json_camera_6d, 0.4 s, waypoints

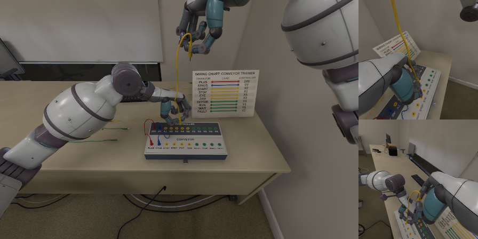R 30 -184 362, -30 80 52, -65 -57 50, 0, tips 24 43 133, 28 68 135, 9 56 78. L 3 7 539, 29 83 47, -72 52 -47, 0, tips 23 -44 133, 32 -68 136, 9 -54 82. Base. Head 0 45. Camera 629, 0 -71 -71
{"right": {"position": [0.030, -0.184, 0.362], "rotation": [-0.696, 0.195, -0.691, -0.654, -0.569, 0.499], "gripper": 0.000, "thumb": [0.024, 0.043, 0.133], "index": [0.028, 0.068, 0.135], "middle": [0.009, 0.056, 0.078]}, "left": {"position": [0.003, 0.007, 0.539], "rotation": [0.632, 0.201, -0.749, -0.718, 0.515, -0.468], "gripper": 0.000, "thumb": [0.023, -0.044, 0.133], "index": [0.032, -0.068, 0.136], "middle": [0.009, -0.054, 0.082]}, "base": [0.000, 0.000, 0.000], "head": [-0.001, 0.787]}

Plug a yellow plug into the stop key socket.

{"right": {"position": [0.047, -0.157, 0.390], "rotation": [-0.696, 0.195, -0.691, -0.654, -0.569, 0.499], "gripper": 0.000, "thumb": [0.027, 0.061, 0.125], "index": [0.032, 0.050, 0.123], "middle": [0.009, 0.056, 0.078]}, "left": {"position": [-0.015, 0.023, 0.573], "rotation": [0.632, 0.201, -0.749, -0.718, 0.515, -0.468], "gripper": 0.000, "thumb": [0.026, -0.051, 0.130], "index": [0.029, -0.059, 0.131], "middle": [0.009, -0.055, 0.079]}, "base": [0.001, 0.000, 0.000], "head": [0.000, 0.787]}
